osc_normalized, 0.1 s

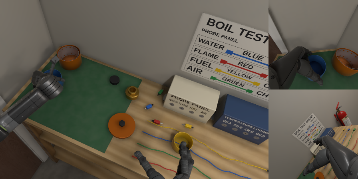R 413 59 358, 43 89 -18, 90 -44 -3, 96, tips 15 -12 123, 21 106 124, 4 106 125, -13 107 122, -28 104 102. L 343 668 64, 50 37 -79, 59 -80 0, 70, tips 15 12 123, 15 -103 125, 6 -43 74, -10 -41 66, -22 -39 59. Base. Camera 218 -16 887, 40 40 -82, 78 -62 7

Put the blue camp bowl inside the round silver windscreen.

[0.000, 0.000, 0.000, 0.000, 0.000, 0.000, -1.00, 0.000, 0.000, 0.000, 0.000, 0.000, 0.000, 0.000, 0.000, 0.000, 0.000, 0.000, 0.000, 0.000, 0.000, 0.000, 0.000, -0.002, -0.003, -0.002, 0.015, 0.001, -0.46, 0.000, 0.000, 0.000, 0.000, 0.000, 0.000, 0.000, 0.000, 0.000, 0.000, 0.000, 0.000, 0.000, 0.000, 0.000, 0.000, 0.000, 0.000]
